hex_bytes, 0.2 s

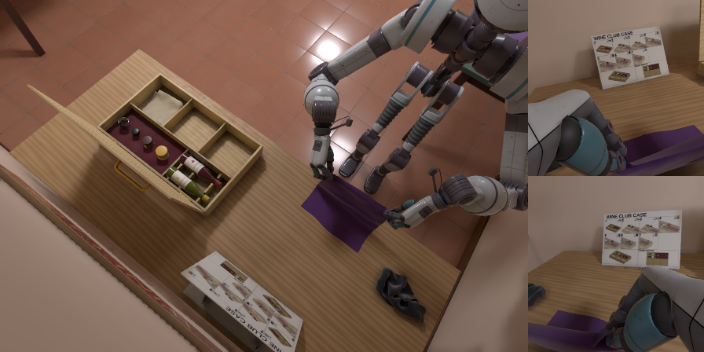R 353 1213 542, 46 80 -38, -60 -3 -80, 0, tips 21 49 154, 30 62 155, 5 62 155. L 574 1204 384, -35 91 23, 59 3 80, 0, tips 21 -49 154, 30 -64 155, 6 -62 154. Base. Camera 2197, 7 91 40, 100 -8 0

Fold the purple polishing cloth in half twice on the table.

7B77498627B28177DCFFF8008008008008008008008008007D18C186F8477FF81DFFF800800800800800800800800800800800800
